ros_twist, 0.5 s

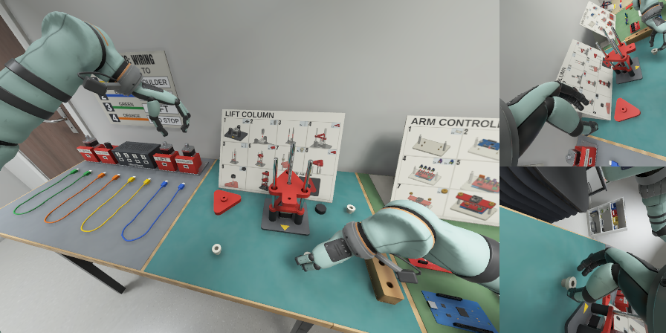R 404 -65 40, 36 22 -90, -52 85 0, 34, tips 13 17 105, 20 64 105, 6 64 105. L 530 303 293, 0 0 -100, -68 73 0, 32, tips 13 -17 105, 20 -62 105, 5 -62 105. Base. Camera 191 21 464, 77 20 -60, 22 -97 -5

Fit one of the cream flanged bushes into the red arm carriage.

right_twist: {linear: {x: 0.012, y: 0.007, z: -0.029}, angular: {x: 0.00, y: 0.01, z: 0.00}}
right_gripper: {position: 0.036}
right_thumb: {thumb_x: 0.001, thumb_y: -0.010, thumb_z: 0.001}
right_index: {index_x: -0.001, index_y: 0.001, index_z: 0.001}
right_middle: {middle_x: 0.000, middle_y: 0.003, middle_z: 0.001}
left_twist: {linear: {x: 0.000, y: 0.000, z: 0.000}, angular: {x: 0.00, y: 0.00, z: 0.00}}
left_gripper: {position: 0.032}
left_thumb: {thumb_x: 0.000, thumb_y: 0.000, thumb_z: 0.000}
left_index: {index_x: 0.000, index_y: 0.000, index_z: 0.000}
left_middle: {middle_x: 0.000, middle_y: 0.000, middle_z: 0.000}
cmd_vel: {linear: {x: 0.000, y: 0.000}, angular: {z: 0.000}}
